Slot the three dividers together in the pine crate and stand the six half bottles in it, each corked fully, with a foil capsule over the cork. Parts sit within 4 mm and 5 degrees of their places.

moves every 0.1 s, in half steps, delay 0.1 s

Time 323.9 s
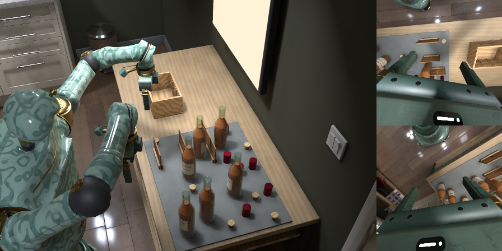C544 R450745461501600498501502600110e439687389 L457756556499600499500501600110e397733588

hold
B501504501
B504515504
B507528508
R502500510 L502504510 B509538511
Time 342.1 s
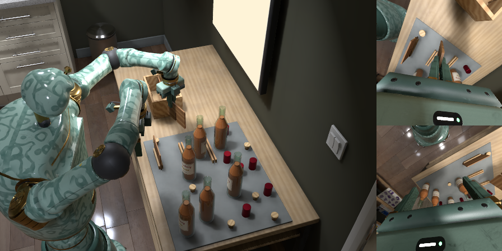C544 R455745488501600498497502600110e447687416 L476778574499600500575501566004e414741607

L465484567500462502500
L465486569500462500500
L466490571500462500500
L468492571500464500500
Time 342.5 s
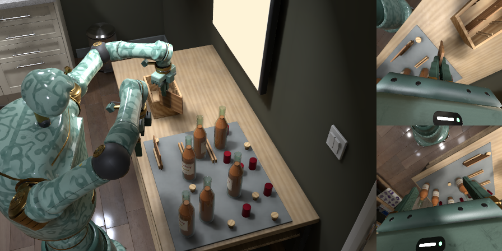C544 R455745488501600498497502600110e447687416 L469775589499600499553501584004e403737611

L468492571500464500500
L470494572500464500500
L470496574500464500500
L472496574502464500500
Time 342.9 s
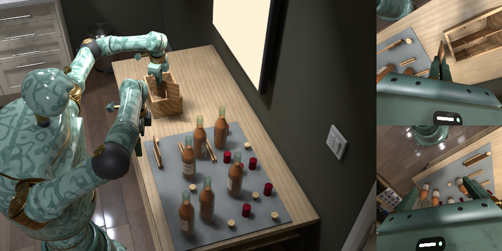C544 R455745488501600498497502600110e447687416 L463774604499600498529502596004e392734613

L474498572502462500500
L476500571500462500500
L478504573500464500500
L479506577502464500500
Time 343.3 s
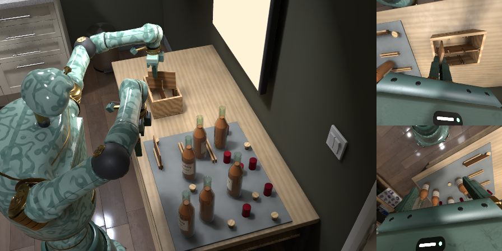C544 R455745488501600498497502600110e447687416 L458774620499600498501502600004e386733614

L481508576502464502500
L485512578502468500500
L489520577502472500500
L494532560502482500500
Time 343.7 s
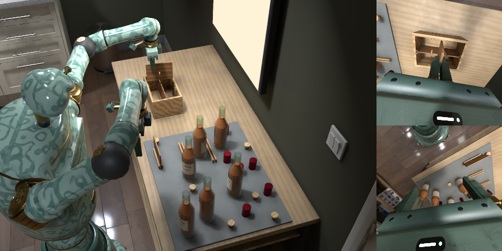C544 R455745488501600498497502600110e447687416 L455776638500600498476502597004e386733614

L499540539502492500500
L501534518
L503524504
L502514498500500500500
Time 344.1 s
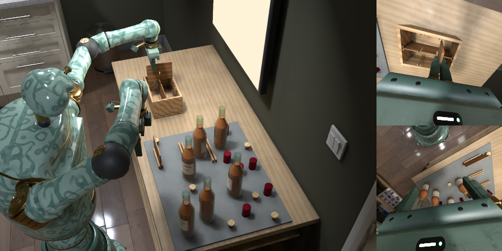C544 R455745488501600498497502600110e447687416 L455784645500600499470501595004e388734614

L500504498
hold
hold
L500500498
L500504498500498500500
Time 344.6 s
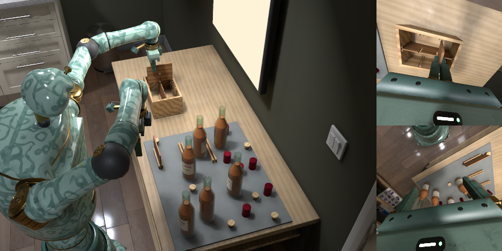C544 R455745488501600498497502600110e447687416 L455785645499600498469501595004e388734614

L500506498
L500508498
L500508500
L500508500
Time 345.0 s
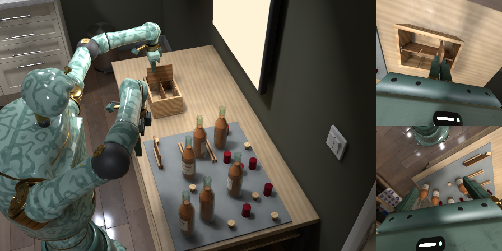C544 R455745488501600498497502600110e447687416 L455787645499600498469501595004e388735614

L500510498
L498510498
L498508500
hold
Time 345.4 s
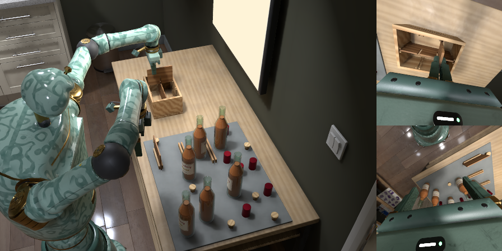C544 R455745488501600498497502600110e447687416 L455789645499600498469502595004e388735614

hold
hold
L500512498
L500530498
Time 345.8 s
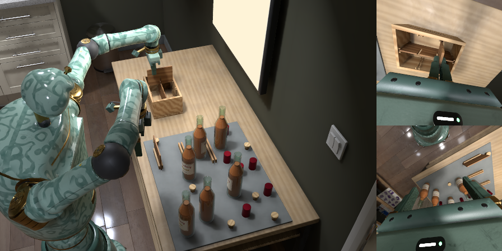C544 R455745488501600498497502600110e447687416 L455790645499600498469501595004e388735614

L500544500
L502552500
L502556498
L502554498
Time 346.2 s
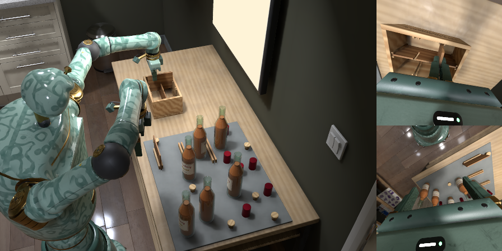C544 R455745488501600498497502600110e447687416 L455800645499600498469501595004e389736614

L502550498
L502544498
L500532498
L500522498500500500520
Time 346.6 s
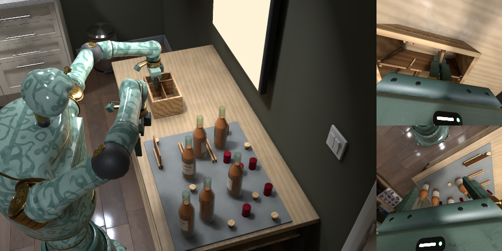C544 R455745488501600498497502600110e447687416 L455811645499600498469501595004e391739614

hold
hold
L498498500
L498496500
L498484500
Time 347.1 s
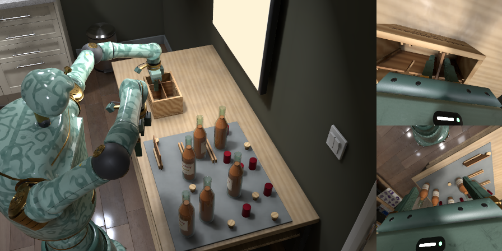C544 R455745488501600498497502600110e447687416 L455813645499600498469501595024e392740613

L500468498
L505446491500506500500
L509428482500514500500
L512428465500524500500
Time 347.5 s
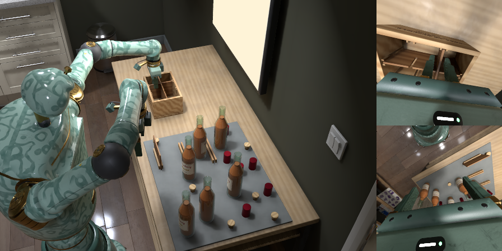C544 R455745488501600498497502600110e447687416 L456806644499600498470501596024e390738614

L514438451500532500500
L516452438500534500500
L518464430500536500500
L517474426500538500500
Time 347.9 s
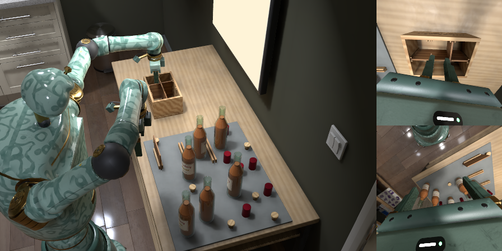C544 R455745488501600498497502600110e447687416 L458793634500600499491501600024e388735614

L513480423498538500500
L508486419498538502500
L504490420498538500500
L504494418498538500500
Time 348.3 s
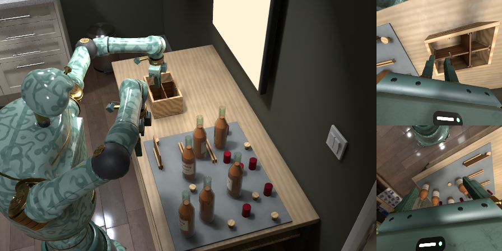C544 R455745488501600498497502600110e447687416 L461788618499600500519501598024e388734614

L504498418498536500500
L504500418500536500500
L502500420500538500500
L500502421498538500500
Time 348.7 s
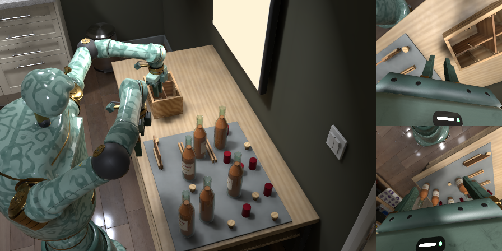C544 R455745488501600498497502600110e447687416 L461787600499600500545501589024e389735614

L498504419498538500500
L494504420498538500500
L494506422500536500500
L496508421500536500500e535510494
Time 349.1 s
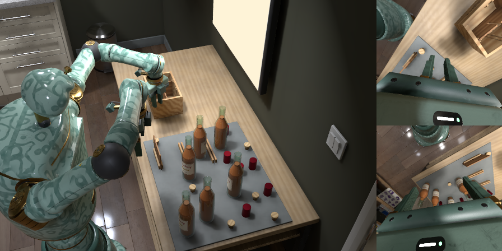C544 R455745488501600498497502600110e447687416 L460788583499600500569501573024e394737613

L496510419498536500500
L494510422498536500500
L492514422498536500500
L494520418500534500500
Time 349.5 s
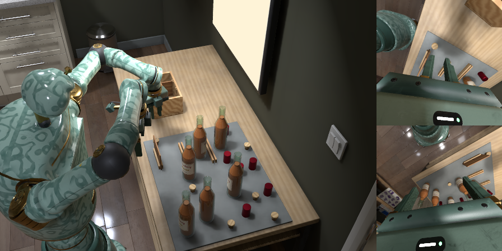C544 R455745488501600498497502600110e447687416 L459790566499600500586501552024e402740612

L496526418500530500500
L498534433500520500500
L498538454498510500500
L498534478498504500500
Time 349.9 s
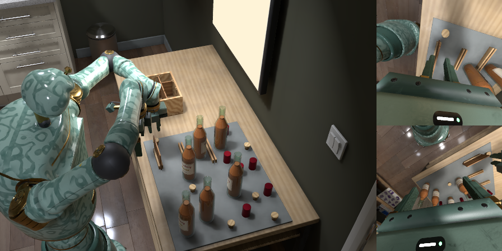C544 R455745488501600498497502600110e447687416 L458796550499600501595501532024e413746607

L499524494
L498512500
hold
hold
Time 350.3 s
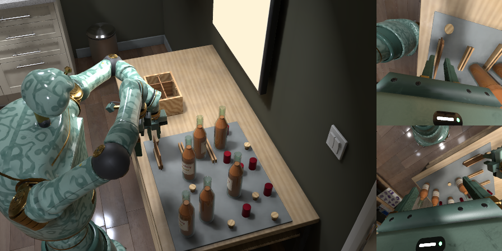C544 R455745488501600498497502600110e447687416 L458802547499600500595501531024e414749606

L501514504
L501530506
L503538504
L502538502
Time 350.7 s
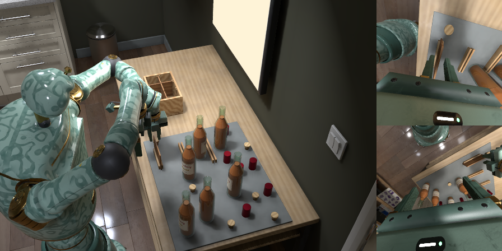C544 R455745488501600498497502600110e447687416 L458805548499600500595501531024e413751606

L500532500
L500522500
L500510500
hold
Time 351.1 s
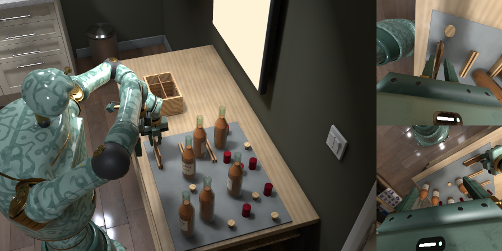C544 R455745488501600498497502600110e447687416 L458812548499600500595501531024e413754606

hold
L498500498500500500476
hold
hold
